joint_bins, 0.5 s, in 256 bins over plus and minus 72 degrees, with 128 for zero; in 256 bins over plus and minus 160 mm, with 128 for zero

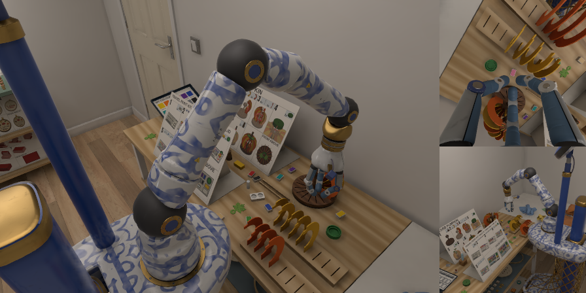R joints 2 35 -10 95 3 61 -112, 501 -87 184, -18 -3 -98, -16 99 0, 14, tips 0 -15 147, 13 7 146, -13 7 147. Torso joints 590. Base. Camera -58 -426 821, 44 67 -60, 80 -59 -6

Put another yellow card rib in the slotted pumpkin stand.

136 126 124 142 130 118 129 25 128 128 128 128 128 128 128 128 128 128 128 128 128
